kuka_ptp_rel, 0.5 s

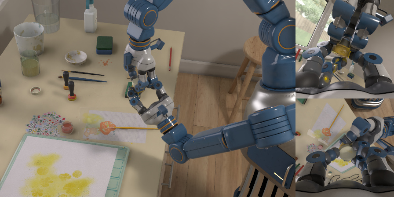R joints 24 24 16 97 -30 61 -84, 470 -319 275, 0 0 -100, 0 100 0, 24, tips 0 -22 115, 18 24 117, -19 26 117. L joints -11 96 23 72 105 79 -60, 461 -310 239, 15 -81 57, -91 11 40, 14, tips 0 19 113, 20 -30 120, -16 -6 110. Torso joints 179. Camera 1175 610 1142, -49 -61 -63, -80 60 5

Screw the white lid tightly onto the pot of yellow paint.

R: PTP_REL {A1 -0.33, A2 -0.12, A3 -0.48, A4 0.15, A5 0.39, A6 -0.10, A7 2.72}
R: GRIP(9.2)
R: SET_index({index_x -1.1, index_y 1.0, index_z 0.3})
R: SET_middle({middle_x 0.5, middle_y -1.2, middle_z 0.1})
L: GRIP(0.0)
L: SET_index({index_x -0.1, index_y 0.5, index_z -1.1})
